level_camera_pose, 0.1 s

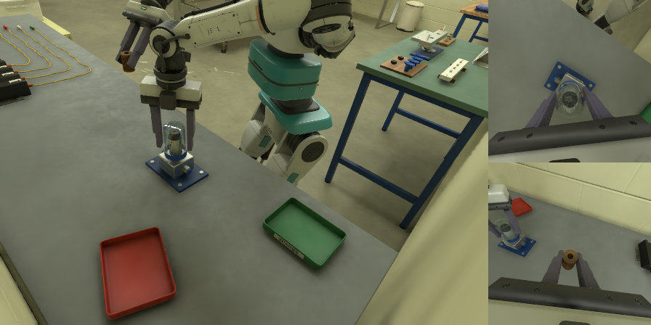R -302 368 849, -34 69 -64, -88 0 47, 32. L -130 474 620, 0 100 0, 100 0 -6, 66. Base. Camera 1417, 6 64 76, 100 -10 0
R424592462466569436412500547032 L467619405500600500600500494066 B500500500

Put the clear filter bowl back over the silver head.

R424592462466569436412500547028 L467619405500600500591500542066
